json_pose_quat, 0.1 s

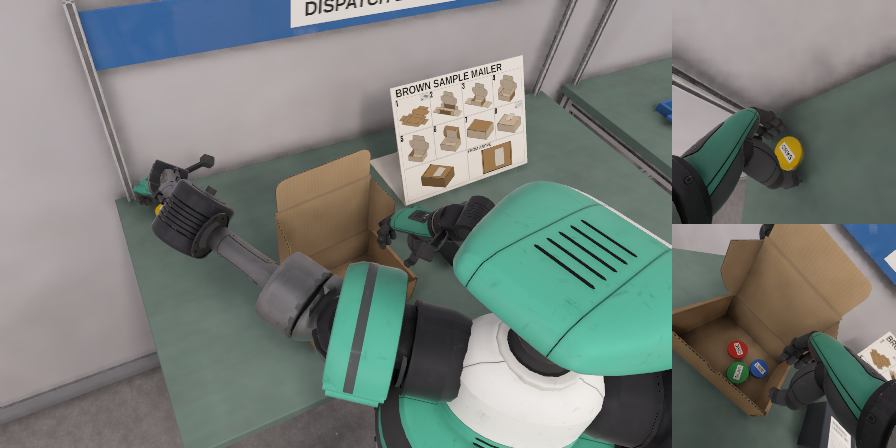R 355 170 1028, 4 8 -100, 53 84 8, 47, tips 15 16 124, 21 78 126, 4 78 125, -13 78 122, -28 80 109. L 456 736 896, 1 1 -100, -60 -80 -2, 68, tips 15 -5 124, 21 -88 125, 4 -89 125, -13 -89 122, -27 -89 109. Base. Camera -322 207 1834, 66 9 -74, 21 -98 7
{"right": {"position": [0.355, 0.170, 1.028], "rotation": [0.008, 0.276, 0.960, 0.042], "gripper": 0.047, "thumb": [0.015, 0.016, 0.124], "index": [0.021, 0.078, 0.126], "middle": [0.004, 0.078, 0.125], "ring": [-0.013, 0.078, 0.122], "little": [-0.028, 0.080, 0.109]}, "left": {"position": [0.456, 0.736, 0.896], "rotation": [0.007, -0.949, 0.316, -0.003], "gripper": 0.068, "thumb": [0.015, -0.005, 0.124], "index": [0.021, -0.088, 0.125], "middle": [0.004, -0.089, 0.125], "ring": [-0.013, -0.089, 0.122], "little": [-0.027, -0.089, 0.109]}, "base": [0.000, 0.000, 0.000]}

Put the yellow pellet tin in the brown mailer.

{"right": {"position": [0.354, 0.170, 1.028], "rotation": [0.008, 0.277, 0.960, 0.041]}, "left": {"position": [0.456, 0.736, 0.895], "thumb": [0.015, -0.006, 0.124], "index": [0.021, -0.089, 0.125], "ring": [-0.013, -0.090, 0.122], "little": [-0.028, -0.091, 0.108]}}
